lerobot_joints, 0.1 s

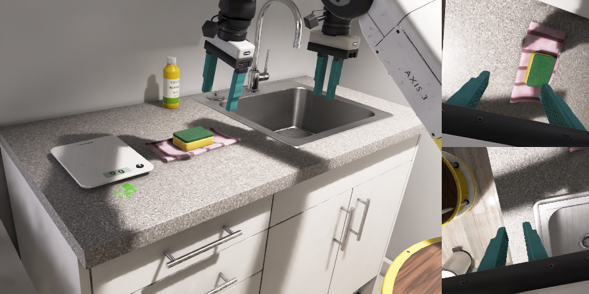R joints 9 29 20 82 -19 73 -77, 639 -151 174, 0 0 -100, 100 4 0, 26. L joints 3 39 21 67 -26 67 -69, 749 97 169, 20 -2 -98, 98 2 20, 82. Camera 65 664 450, 69 -59 -42, -62 -78 7
{"right_j1.pos": 8.8, "right_j2.pos": 28.5, "right_j3.pos": 19.9, "right_j4.pos": 82.4, "right_j5.pos": -19.4, "right_j6.pos": 72.7, "right_j7.pos": -77.5, "right_grip.pos": 24, "left_j1.pos": 3.1, "left_j2.pos": 39.4, "left_j3.pos": 21.2, "left_j4.pos": 67.2, "left_j5.pos": -25.8, "left_j6.pos": 66.9, "left_j7.pos": -69.0, "left_grip.pos": 74}

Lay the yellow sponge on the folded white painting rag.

{"done": true}
